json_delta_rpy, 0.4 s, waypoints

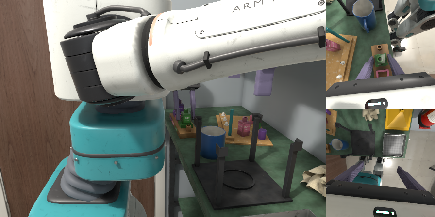R 277 -126 331, 0 0 -100, 0 -100 0, 128. L 253 405 61, 4 -45 -89, -100 -10 0, 52. Base. Camera 101 -575 427, 6 95 -32, 100 -6 1

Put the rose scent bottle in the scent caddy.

{"left": {"position": {"x": 0.0, "y": 0.0, "z": 7.0}, "rotation": {"roll": 0.0, "pitch": 0.1, "yaw": 0.1}}}
